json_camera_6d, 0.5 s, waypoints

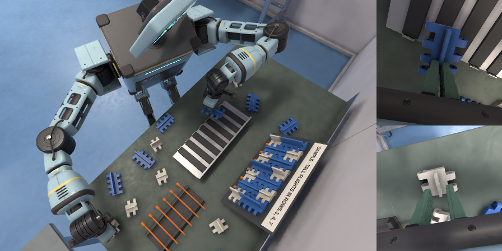R -310 397 825, 1 43 90, -76 -58 28, 24. L 111 -85 985, 0 43 90, -49 79 -38, 5. Base. Camera 962, -1 -43 -90
{"right": {"position": [-0.310, 0.397, 0.825], "rotation": [-0.648, 0.691, -0.321, -0.762, -0.584, 0.280], "gripper": 0.024}, "left": {"position": [0.111, -0.085, 0.985], "rotation": [0.874, 0.438, -0.211, -0.486, 0.788, -0.378], "gripper": 0.005}, "base": [0.000, 0.000, 0.000]}

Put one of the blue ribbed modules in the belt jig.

{"right": {"position": [-0.311, 0.397, 0.825], "rotation": [-0.647, 0.691, -0.321, -0.762, -0.584, 0.281], "gripper": 0.024}, "left": {"position": [0.157, -0.062, 0.989], "rotation": [0.754, 0.590, -0.289, -0.657, 0.680, -0.326], "gripper": 0.000}, "base": [0.000, 0.000, 0.000]}
